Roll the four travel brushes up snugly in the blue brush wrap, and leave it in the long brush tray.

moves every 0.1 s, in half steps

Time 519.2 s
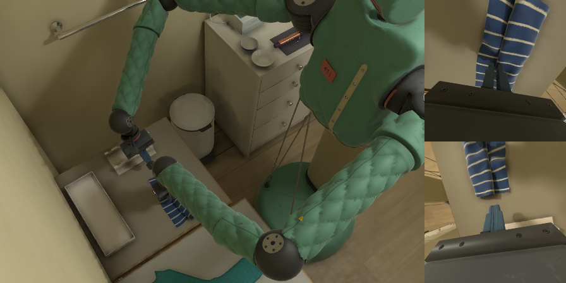C558 R446840442534590473416516449000e465751569 L461845406497600501583502555008e541738324

L510476510
L514478518
L519484525
L522490530
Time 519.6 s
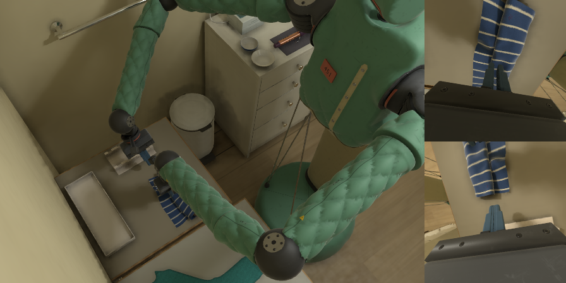C558 R446840442534590473416516449000e465751570 L463841408497600501583503555008e541736324

L522498528e488508516
L521504525e490510516
L518506520e493514515
L515506514e493514513
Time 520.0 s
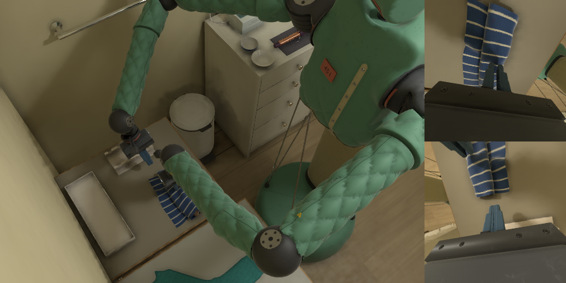C558 R446840442534590473416516449000e465751569 L468841415496600501583503555008e540737325

L511506507
hold
hold
hold
L504498499
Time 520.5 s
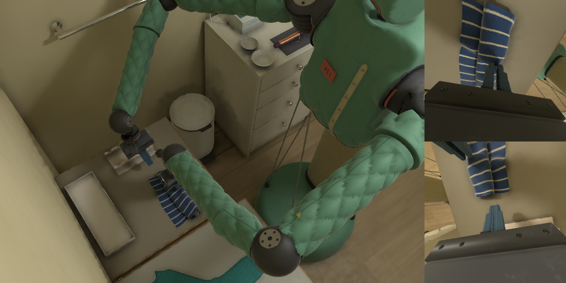C558 R446840442534590473416516449000e465751569 L469842416497600501583502555008e539737326

L504500499
L506504499
L504506499
L504506499
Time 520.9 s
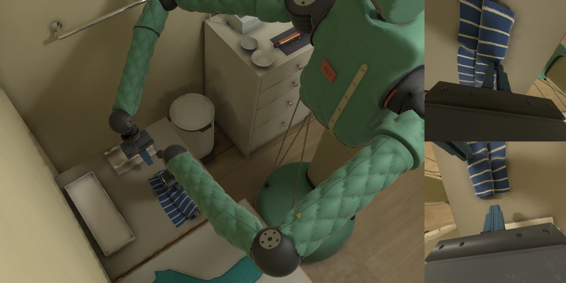C558 R446840442534590473416516449000e465751569 L469844416497600501583502555008e540738326

L504506501
L504504501
L502502498
L502502498
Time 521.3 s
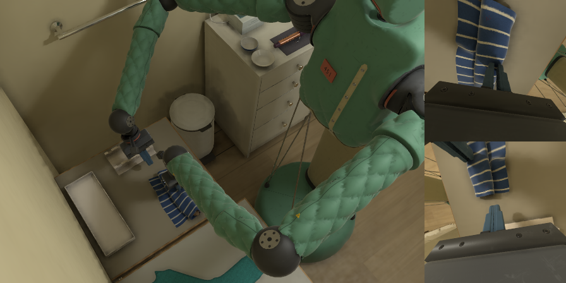C558 R446840442534590473416516449000e465751569 L469845416497600501583502555008e540739326

L502502498
L502502500
hold
hold
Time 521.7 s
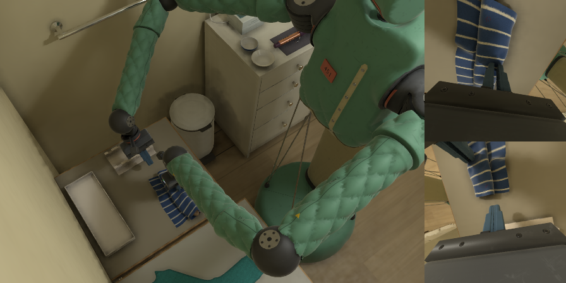C558 R446840442534590473416516449000e465751569 L469846416497600501583502555008e540740326

hold
hold
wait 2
L502500498
hold
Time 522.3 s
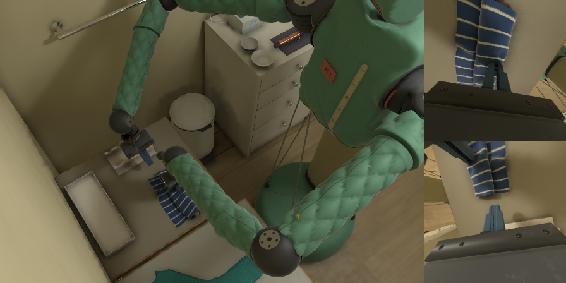C558 R446840442534590473416516449000e465751569 L469846416497600501583502555008e540740326

L500500498
L497498495
L495498495
L497500495
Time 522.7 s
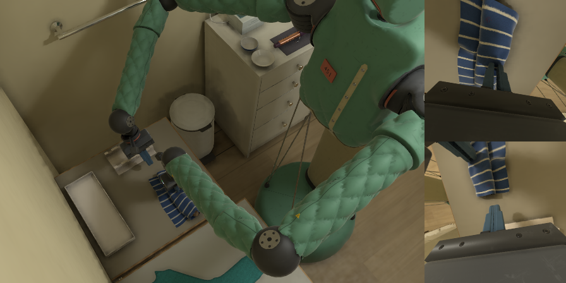C558 R446840442534590473416516449000e465751569 L468846415497600501583502555008e540740326

L497500495
L495498495
L495498495
L495500495
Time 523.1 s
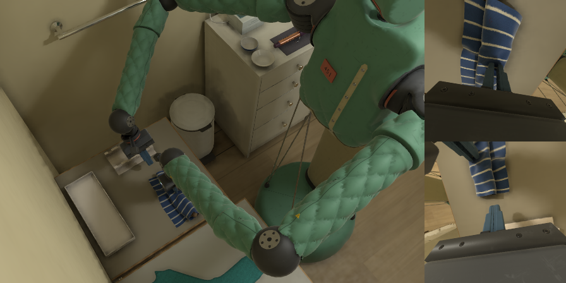C558 R446840442534590473416516449000e465751569 L467846414497600501583502555008e540740326

L495500495
L495498495
L495500495
L495500495
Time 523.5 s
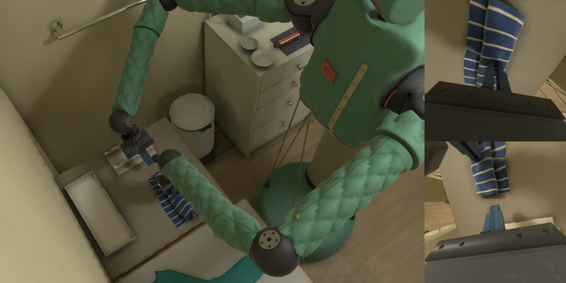C558 R446840442534590473416516449000e465751569 L465846413497600501583502555008e540740326

L495498495
L495498495
L495500495
L495500495
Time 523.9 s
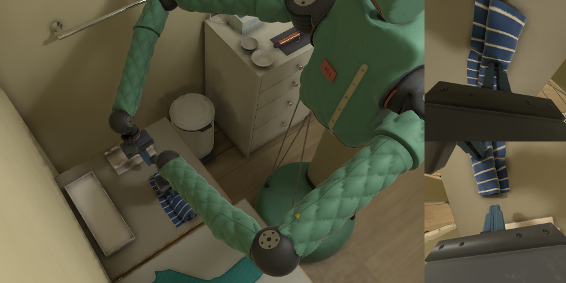C558 R446840442534590473416516449000e465751569 L464846412497600501583502555008e539741327

L497498495
L497500495
L495500495
L495498495
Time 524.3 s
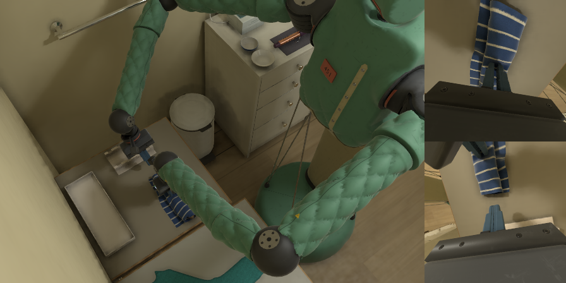C558 R446840442534590473416516449000e465751569 L462846411497600501583502555008e539741327

L495498495
L495500495
L495500495
L495498495
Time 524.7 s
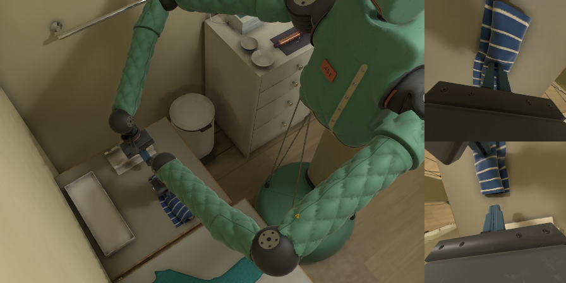C558 R446840442534590473416516449000e465751569 L460846410497600501583502555007e539741327

L497498495
L497500497
L498500498
L500498498
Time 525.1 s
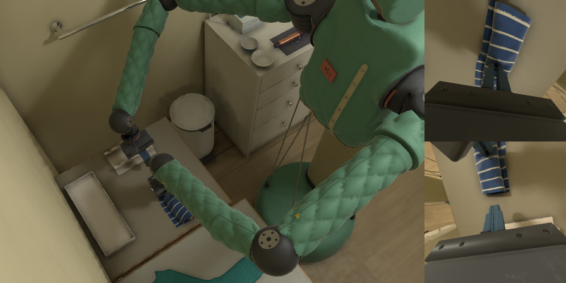C558 R446840442534590473416516449000e465751569 L459846409497600501583502555007e539741327

hold
hold
hold
L502500498
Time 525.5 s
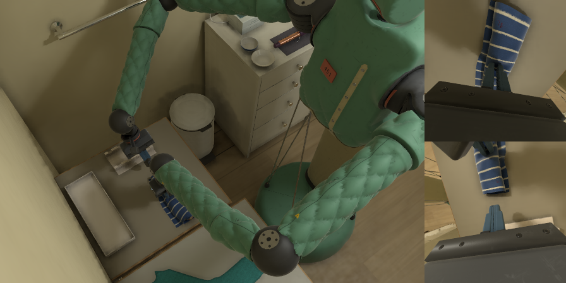C558 R446840442534590473416516449000e465751569 L459846409497600501583502555007e539741327

L500500498
L498498498
L497498495
L495500495
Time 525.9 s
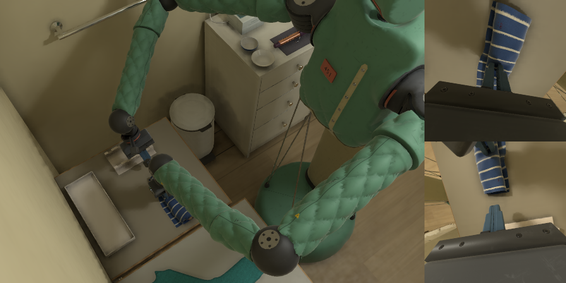C558 R446840442534590473416516449000e465751569 L458846409497600501583502555007e539741327

L495500495
L495500495
L495500495
L495500493
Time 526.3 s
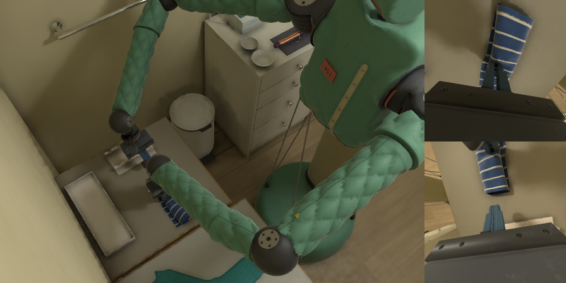C558 R446840442534590473416516449000e465751569 L456846408497600501583502555007e539741327

L495500493
L495500495
L495500495
L495498495
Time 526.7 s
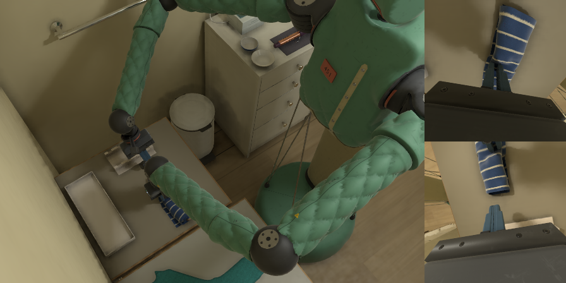C558 R446840442534590473416516449000e465751569 L455846407497600501583502555008e539742327

L495498495
L495500495
L495500493
L497498493
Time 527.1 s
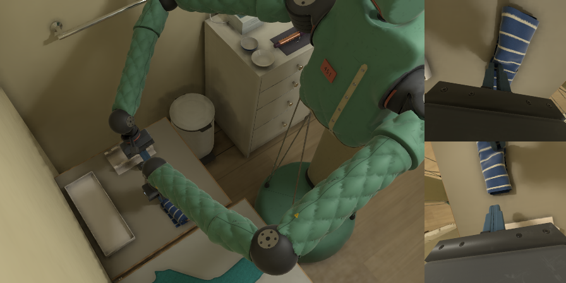C558 R446840442534590473416516449000e465751569 L453846405497600501583502555008e539742328

L497498495
L495500495
L495500495
L497498495
